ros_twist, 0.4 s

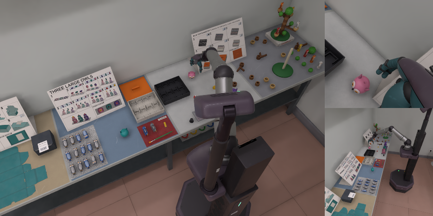R 748 -240 126, -1 0 -100, 99 16 -1, 75, tips 15 1 124, 24 92 126, 7 92 125, -10 40 66, -21 39 60. Base. Camera -401 495 1526, 54 -21 -81, -43 -90 -5

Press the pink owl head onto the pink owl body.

twist: {linear: {x: 0.048, y: 0.018, z: -0.114}, angular: {x: 0.03, y: 0.00, z: -0.08}}
gripper: {position: 0.075}
thumb: {thumb_x: 0.000, thumb_y: 0.000, thumb_z: 0.000}
index: {index_x: 0.000, index_y: 0.000, index_z: 0.000}
middle: {middle_x: 0.000, middle_y: 0.000, middle_z: 0.000}
ring: {ring_x: 0.000, ring_y: 0.000, ring_z: 0.000}
little: {little_x: 0.000, little_y: 0.000, little_z: 0.000}
cmd_vel: {linear: {x: 0.000, y: 0.000}, angular: {z: 0.000}}
